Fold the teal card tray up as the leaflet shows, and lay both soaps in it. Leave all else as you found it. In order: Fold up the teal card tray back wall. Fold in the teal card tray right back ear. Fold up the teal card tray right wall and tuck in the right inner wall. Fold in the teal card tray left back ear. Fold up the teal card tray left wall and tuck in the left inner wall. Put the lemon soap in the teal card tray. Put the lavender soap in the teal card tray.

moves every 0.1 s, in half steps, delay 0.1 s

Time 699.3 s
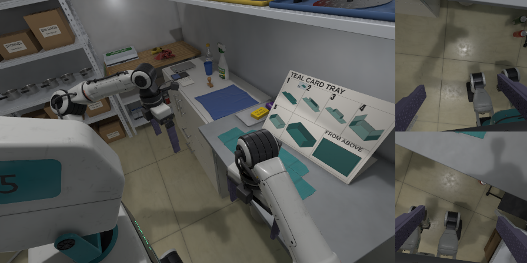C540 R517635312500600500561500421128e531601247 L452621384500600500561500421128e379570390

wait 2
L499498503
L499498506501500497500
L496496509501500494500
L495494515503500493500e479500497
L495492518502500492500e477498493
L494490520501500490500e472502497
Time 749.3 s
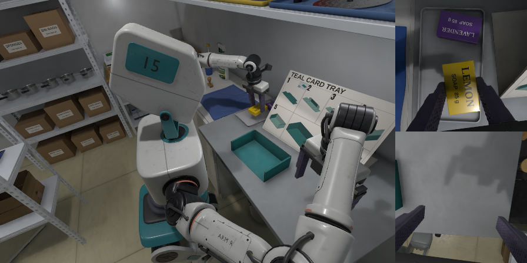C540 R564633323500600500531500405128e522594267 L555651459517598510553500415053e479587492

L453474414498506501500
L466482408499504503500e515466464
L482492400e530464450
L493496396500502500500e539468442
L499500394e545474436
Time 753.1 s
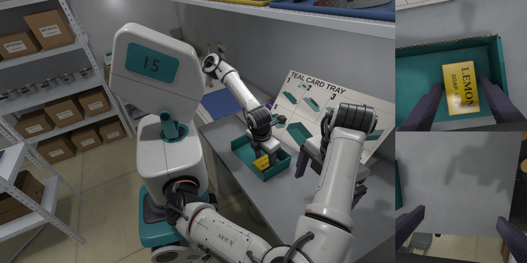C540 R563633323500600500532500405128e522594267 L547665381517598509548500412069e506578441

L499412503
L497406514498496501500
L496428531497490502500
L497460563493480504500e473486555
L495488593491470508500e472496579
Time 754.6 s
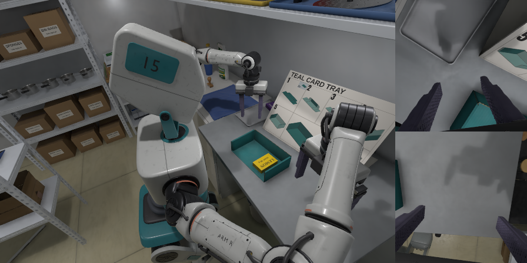C540 R563633323500600500532500405128e521594267 L544646444500600491593497464069e480584490

L546512580488458503500
L563516574488454500500
L574518569489452498500
L583518564489454498500
L586516557492466498500e552518474
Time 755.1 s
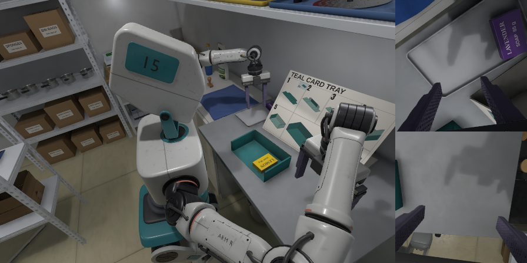C540 R563633323500600500532500405128e521594267 L560650465505598480600496507069e484592492

L586514550494478499500e565518461
L578508538499488498500
L568506528
L557504523
L536502512
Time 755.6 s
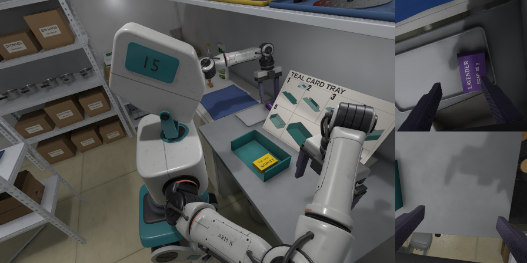C540 R563633323500600500532500405128e522594267 L580653477508597476598497522069e503599479

L514502500
hold
hold
hold
hold
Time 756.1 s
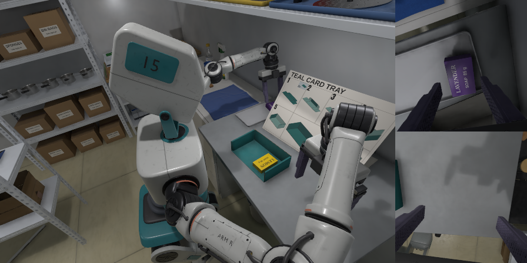C540 R563633323500600500532500405128e522594267 L583653478508597477598497522069e505600477

L502520499500498500500
L503540501500496500500
L501546502
L500538500
R500500500 L499524498
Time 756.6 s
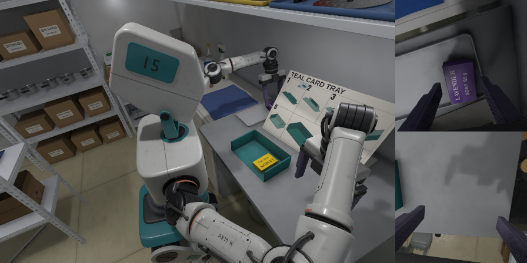C540 R564633323500600500532500405128e522594267 L584661478509597477597497523069e504603480

L500512500
L500506500
L500502500500500500478
hold
hold
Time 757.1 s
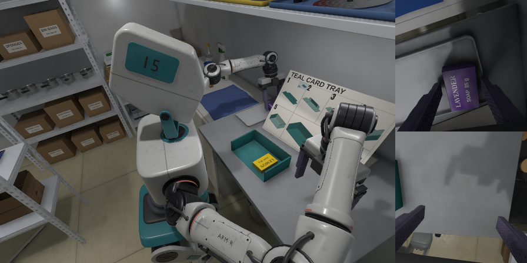C540 R564633323500600500532500405128e522594267 L584664478509597477597497523069e504603481

L500500500
hold
hold
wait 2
L497474499
L491448496500502500500
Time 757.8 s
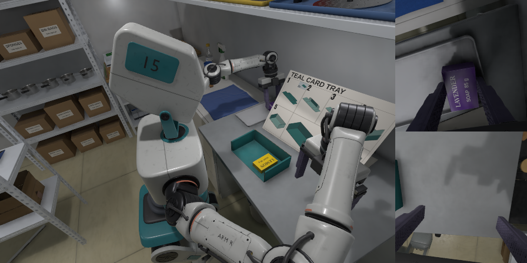C540 R564633323500600500532500405128e522594267 L583662478509597477597497523053e504603480

L465446482499508498500
L436462470500514500500e433456545
L420472463500516500500e424460548
L416476454498520501500e430472542
L417478444499534503500e447482529
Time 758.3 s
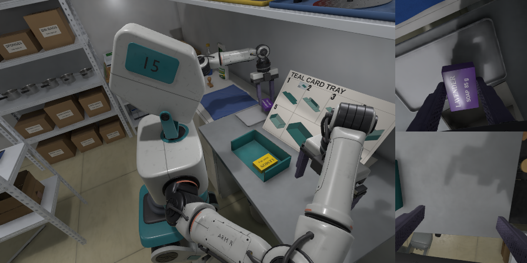C540 R564633323500600500532500405128e522594267 L567652469507597477599495511053e488593490

L421480434499546503500e466486517
L426482428498552504500e478488507
L431482425498554504500
L439486423499552503500
L448488417499550503500
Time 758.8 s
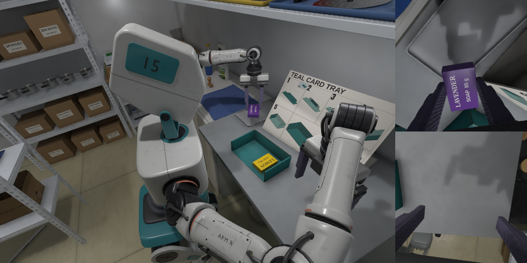C540 R564633323500600500532500405128e522594267 L548647450495597477593497464053e481589492

L460492411499546503500
L471496409499540503500e529482467
L481500406498538501500e536480460
L487500401500538500500e544486453
L489502400500536500500e547488447
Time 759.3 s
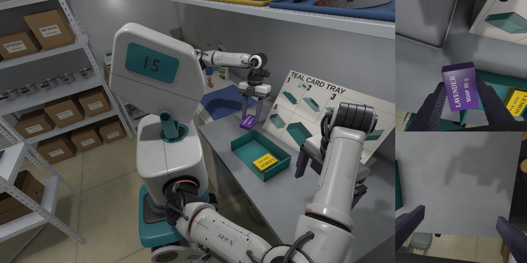C540 R563633323500600500532500405128e522594267 L540646425485597482572499431053e491585482

L490500402498536501500e545490441
L491500404497538499500e545492436
L490502409497534499500
L494500445500520500500
L498500482
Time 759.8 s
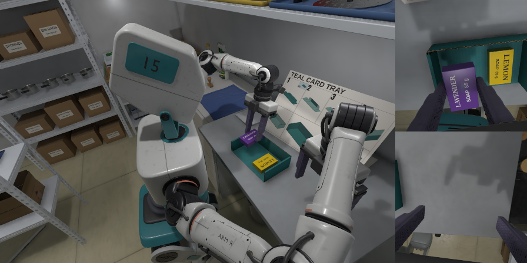C540 R564633323500600500532500405128e522594267 L537646401480597488548499412053e501583466

L500498500497500499500
hold
hold
L502534499
L503568498
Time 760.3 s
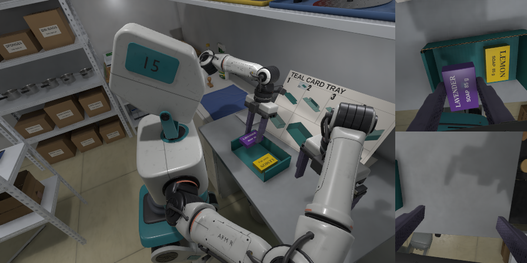C540 R563633323500600500532500405128e522594267 L537649401480597487548498412053e502584467

L502574499501500502500e515522502
L501560502
L500542500
L500526500
L500514500
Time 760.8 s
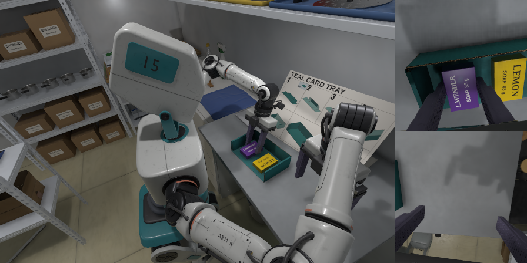C540 R564633323500600500532500405128e522594267 L537664401479597487548499412053e505589468

L500508500500500500515
hold
hold
hold
hold
hold
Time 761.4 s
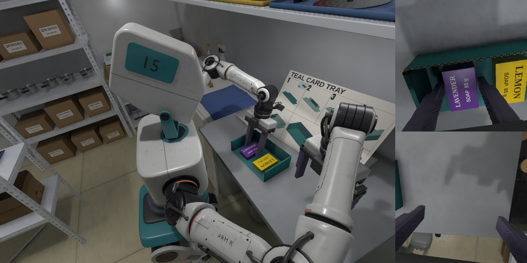C540 R564634323500600500532500405128e522594267 L537665401479597487548498412068e505590468

hold
hold
L500458500
L500418500500500500540
L494406506501500497540e475460494
L486416516502500496540e469460503
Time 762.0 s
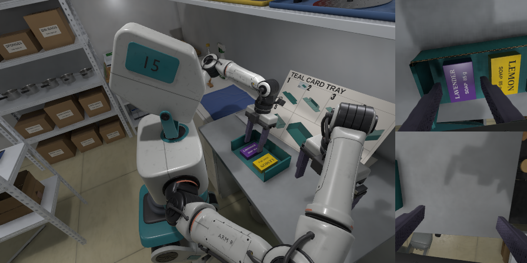C540 R563633323500600500532500405128e522594267 L537653401480597487548498412068e502584468

L470436538506500491540e455466526
L451456557509500487532e437470547
L441466568512500485500e427476556
L441468571512500485500e424482555
L441468571511500484500e421490555
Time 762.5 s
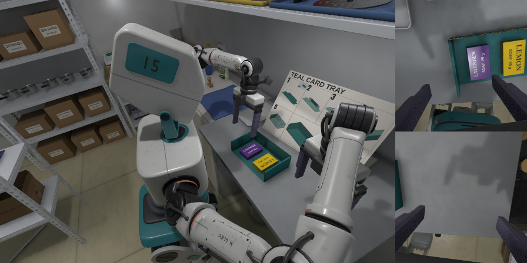C540 R563633323500600500532501405128e522594267 L526638414491599494548499412116e485577480

L445470566510500486500e427496549
L466482540507500493500
L490494514
hold
hold
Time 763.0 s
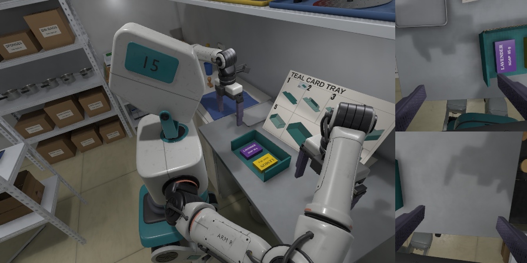C540 R564634323500600500532500405128e522594267 L517633426500600500548500412127e474576487

hold
hold
hold
hold
hold
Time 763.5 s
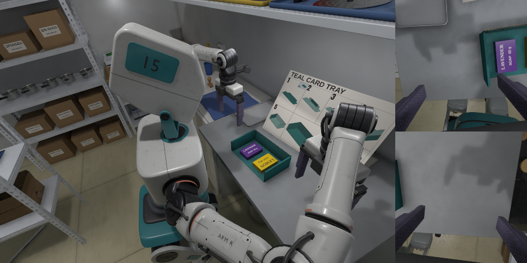C540 R564633323500600500532500405128e522594267 L517633426500600500548500412127e475576487

hold
hold
hold
hold
hold
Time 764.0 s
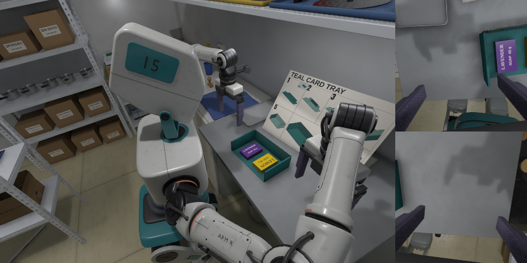C540 R564633323500600500532500405128e522594267 L517633426500600500548500412127e475576487

done
